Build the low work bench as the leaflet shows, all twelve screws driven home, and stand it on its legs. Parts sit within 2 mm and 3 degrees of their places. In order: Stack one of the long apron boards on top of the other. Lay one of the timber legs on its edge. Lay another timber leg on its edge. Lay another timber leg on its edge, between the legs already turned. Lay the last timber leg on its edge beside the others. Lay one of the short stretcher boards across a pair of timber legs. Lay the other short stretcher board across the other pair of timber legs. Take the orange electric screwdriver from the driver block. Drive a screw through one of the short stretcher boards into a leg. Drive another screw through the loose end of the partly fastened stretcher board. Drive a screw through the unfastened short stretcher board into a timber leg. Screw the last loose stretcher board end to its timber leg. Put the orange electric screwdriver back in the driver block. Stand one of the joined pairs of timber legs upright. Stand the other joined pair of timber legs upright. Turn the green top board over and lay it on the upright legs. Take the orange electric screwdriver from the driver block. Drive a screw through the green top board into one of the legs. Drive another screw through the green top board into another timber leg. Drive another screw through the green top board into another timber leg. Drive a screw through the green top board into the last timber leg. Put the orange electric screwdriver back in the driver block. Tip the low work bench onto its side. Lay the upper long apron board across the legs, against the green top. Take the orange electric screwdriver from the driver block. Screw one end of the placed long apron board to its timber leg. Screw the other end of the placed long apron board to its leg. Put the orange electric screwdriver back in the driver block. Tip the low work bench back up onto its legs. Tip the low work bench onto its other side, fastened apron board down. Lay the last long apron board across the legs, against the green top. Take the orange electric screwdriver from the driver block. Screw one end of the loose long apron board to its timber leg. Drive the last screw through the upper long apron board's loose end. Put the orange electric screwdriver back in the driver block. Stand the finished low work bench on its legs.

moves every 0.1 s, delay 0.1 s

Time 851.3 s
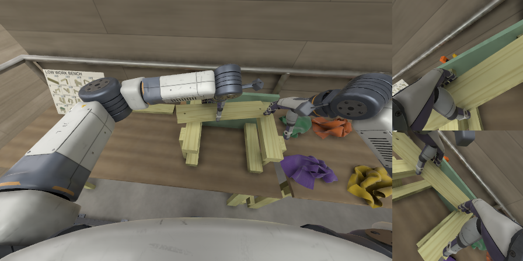C552 R571588327500600501475499597096t515488623i521606624m504606625r487607622l472605602e632580254 L518593351499600499517500402082t516501625i521404625m504403625r487403622l472407608e439555319 E500552

B496459510
B495464508
B495470507
B497475506
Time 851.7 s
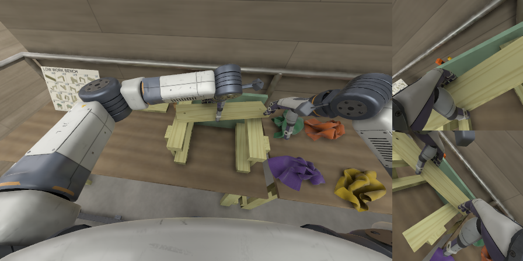C552 R571588327500600501475499597096t515488623i521606624m504606625r487607622l472605602e631580254 L518593351499600499517500402082t515501624i521404625m504403625r487403622l472407608e439555319 E500552

B498481505
B498486503
B498492502
hold
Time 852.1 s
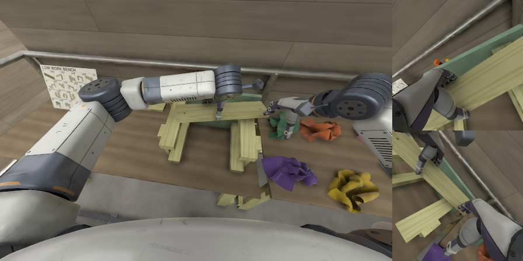C552 R571588327500600501475499597096t515488623i521606624m504606625r487607622l472605602e631580254 L518593351499600499517500402082t515501624i521404625m504403625r487403622l472407608e439555319 E500552

hold
hold
hold
hold
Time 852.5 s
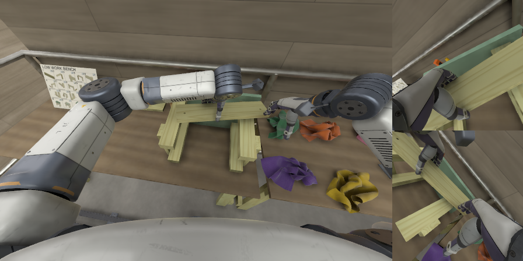C552 R571587327500600501475499597096t515488623i521606624m504606625r487607622l472605602e632580254 L518593351499600499517500402082t515501624i521404625m504403625r487403622l472407608e440555319 E500552

hold
hold
hold
hold
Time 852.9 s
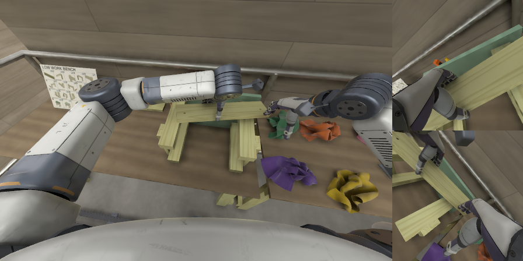C552 R571588327500600501475499597096t515488623i521606624m504606625r487607622l472605602e632580254 L518593351499600499517500402082t515501624i521404625m504403625r487403622l472407608e439555319 E500552

hold
hold
L497498504501502499500
L494495509502505499500
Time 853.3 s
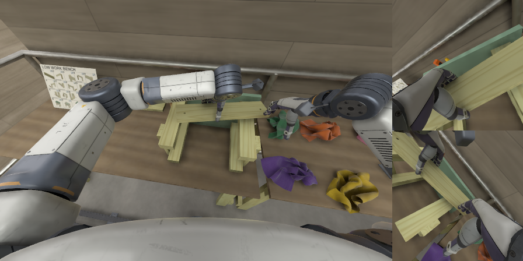C552 R571588327500600501475499597096t515488623i521606624m504606625r487607622l472605602e632580254 L518593351499600499517500401082t515501624i521404625m504403625r487403622l472407608e439555319 E500552

L489492517504510497500
L485489523506514496500
L482489526507516495500
L481492525507516495500
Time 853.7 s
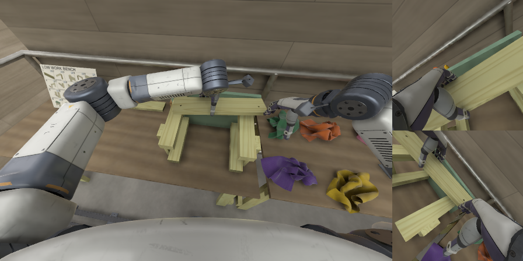C552 R571588327500600501475499597096t515488623i521606624m504606625r487607622l472605602e632580254 L514590359503600505502505400082t515501624i521404625m504403625r487403622l472407608e432554318 E500552

L484501522505514496500
L489509517503510497500
L495517511502505498500
L498520506e494510497
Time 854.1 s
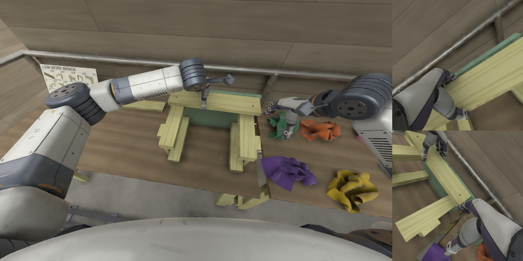C552 R571588327500600501475499597096t515488623i521606624m504606625r487607622l472605602e632580254 L509592367509599511485512402082t514501624i521404625m504403625r487403622l472407608e420557316 E500552

L500517503e499506499
L500510501
hold
hold
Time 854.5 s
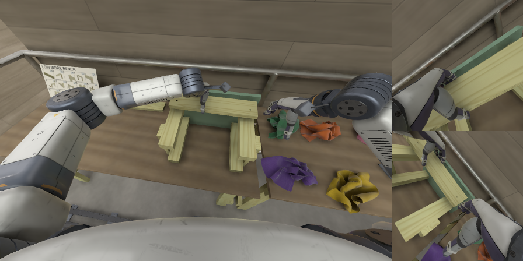C552 R571587327500600501475499597096t515488623i521606624m504606625r487607622l472605602e632580254 L508598368509599511485512402082t514501624i521404625m504403625r487403622l472407608e419560315 E500552

L500499500
hold
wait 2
L499500499500500499500t504444489i500533499
L499502499499500499500
